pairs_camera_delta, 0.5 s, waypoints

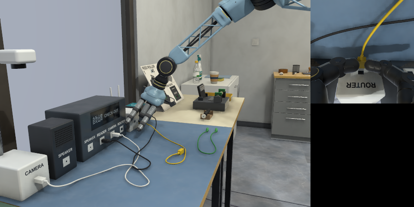R -54 83 1230, -38 88 28, -34 15 -93, 8, tips 0 -18 158, 30 126 155, 0 14 160, -30 126 156. Camera 382, -1 -98 -21

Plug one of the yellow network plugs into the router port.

position x=-4 y=-3 z=+2 rotation rx=-0.1 ry=+0.0 rz=+0.0 grip=-8 thumb thumb_x=+0 thumb_y=+8 thumb_z=-4 index index_x=+0 index_y=-1 index_z=+0 middle middle_x=+0 middle_y=-13 middle_z=-7 ring ring_x=+0 ring_y=+0 ring_z=+0
